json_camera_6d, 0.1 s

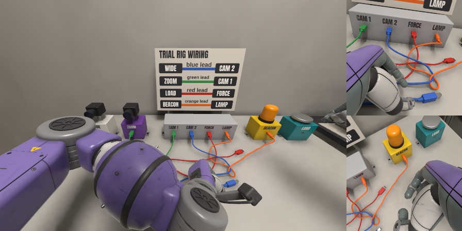R 346 15 262, -66 61 44, 62 11 78, 10, tips 17 29 106, 18 65 108, 6 43 74, -10 40 66. L 132 197 348, 62 57 54, 27 49 -83, 11, tips 15 -29 124, 15 -65 126, 7 -44 74, -10 -40 66. Base. Camera 394, 0 -85 -52
{"right": {"position": [0.346, 0.015, 0.262], "rotation": [-0.426, -0.785, 0.449, 0.617, 0.111, 0.779], "gripper": 0.010, "thumb": [0.017, 0.029, 0.106], "index": [0.018, 0.065, 0.108], "middle": [0.006, 0.043, 0.074], "ring": [-0.010, 0.040, 0.066]}, "left": {"position": [0.132, 0.197, 0.348], "rotation": [0.737, -0.660, -0.146, 0.274, 0.489, -0.829], "gripper": 0.011, "thumb": [0.015, -0.029, 0.124], "index": [0.015, -0.065, 0.126], "middle": [0.007, -0.044, 0.074], "ring": [-0.010, -0.040, 0.066]}, "base": [0.000, 0.000, 0.000]}

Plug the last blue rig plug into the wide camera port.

{"right": {"position": [0.346, 0.015, 0.262], "rotation": [-0.426, -0.785, 0.450, 0.617, 0.112, 0.779], "gripper": 0.010, "thumb": [0.017, 0.029, 0.106], "index": [0.018, 0.066, 0.107], "middle": [0.006, 0.043, 0.074], "ring": [-0.010, 0.040, 0.066]}, "left": {"position": [0.135, 0.199, 0.347], "rotation": [0.737, -0.656, -0.164, 0.262, 0.501, -0.825], "gripper": 0.010, "thumb": [0.015, -0.029, 0.124], "index": [0.015, -0.065, 0.126], "middle": [0.006, -0.043, 0.074], "ring": [-0.010, -0.040, 0.065]}, "base": [0.000, 0.000, 0.000]}
